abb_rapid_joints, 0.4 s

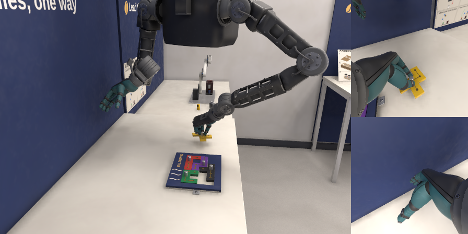R joints 3 11 -46 118 -40 -108 150, 437 -121 237, 74 8 -67, -11 -97 -24, 96, tips 15 -12 123, 21 106 124, 4 106 125, -13 107 122. L joints -4 62 -73 123 37 -23 3, 89 100 60, -34 -18 -92, -48 88 0, 3, tips 15 -33 124, 16 -57 126, 7 -44 64, -10 -42 58. Torso joints 529. Base. Camera 1133 775 589, -73 -59 -34, -62 78 -1
T_ROB_R: MoveAbsJ [2.6,11.0,-46.3,118.2,-40.2,-108.1,149.7], vmax, fine, tool0;
T_ROB_R: g_MoveTo 96.0;
T_ROB_R: Set_thumb [15.0,-12.0,123.1];
T_ROB_R: Set_index [21.1,105.7,124.2];
T_ROB_R: Set_middle [4.0,106.3,125.3];
T_ROB_R: Set_ring [-12.5,106.7,121.6];
T_ROB_L: MoveAbsJ [-3.7,61.9,-72.6,123.2,37.3,-22.5,2.9], vmax, fine, tool0;
T_ROB_L: g_MoveTo 2.7;
T_ROB_L: Set_thumb [14.8,-32.9,124.5];
T_ROB_L: Set_index [16.5,-57.0,126.0];
T_ROB_L: Set_middle [6.6,-44.2,64.5];
T_ROB_L: Set_ring [-9.9,-41.9,57.9];
Set_torso [528.7];
Set_base [0.0,0.0,0.0];

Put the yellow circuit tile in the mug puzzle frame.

T_ROB_L: MoveAbsJ [14.2,62.9,-83.4,122.5,63.0,-29.1,-21.9], vmax, fine, tool0;
T_ROB_L: g_MoveTo 0.0;
T_ROB_L: Set_thumb [15.9,-42.5,121.9];
T_ROB_L: Set_index [17.8,-47.4,123.0];
T_ROB_L: Set_middle [6.6,-44.1,64.2];
T_ROB_L: Set_ring [-9.9,-41.9,57.8];
Set_base [-0.1,-0.1,0.0];
